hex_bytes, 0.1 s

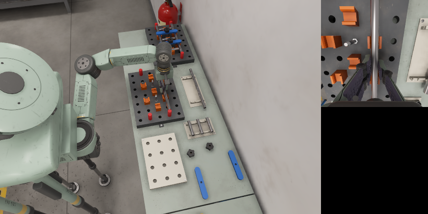R 14 933 735, 0 100 0, 98 0 20, 15. Base. Camera 1006, 0 84 55, 100 0 0

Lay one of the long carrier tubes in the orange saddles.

801801820800800800FFA800800800
